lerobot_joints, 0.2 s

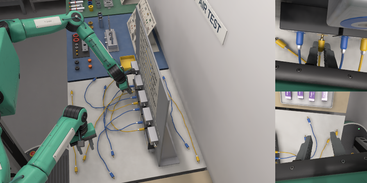R joints 102 71 -105 132 -97 91 -44, 432 -349 334, 5 -16 -99, -97 -25 -1, 40. L joints 80 26 -120 77 60 -41 69, 713 169 69, 41 -3 -91, -8 -100 0, 14. Torso joints 831. Base. Camera 540 -935 1355, 13 64 -76, 98 -19 0
{"right_j1.pos": 101.7, "right_j2.pos": 71.1, "right_j3.pos": -105.1, "right_j4.pos": 131.6, "right_j5.pos": -97.2, "right_j6.pos": 91.2, "right_j7.pos": -44.4, "right_grip.pos": 37, "left_j1.pos": 79.9, "left_j2.pos": 25.6, "left_j3.pos": -120.3, "left_j4.pos": 76.6, "left_j5.pos": 59.7, "left_j6.pos": -41.3, "left_j7.pos": 69.3, "left_grip.pos": 12, "t1.pos": 831.3, "forward.pos": 0.0, "left.pos": 0.0, "turn_left.pos": 0.0}

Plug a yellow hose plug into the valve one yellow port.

{"right_j1.pos": 101.7, "right_j2.pos": 71.0, "right_j3.pos": -105.1, "right_j4.pos": 131.4, "right_j5.pos": -97.2, "right_j6.pos": 91.2, "right_j7.pos": -44.4, "right_grip.pos": 37, "left_j1.pos": 79.7, "left_j2.pos": 25.2, "left_j3.pos": -120.1, "left_j4.pos": 75.1, "left_j5.pos": 60.6, "left_j6.pos": -40.9, "left_j7.pos": 68.1, "left_grip.pos": 0, "t1.pos": 831.3, "forward.pos": 0.0, "left.pos": 0.0, "turn_left.pos": 0.0}
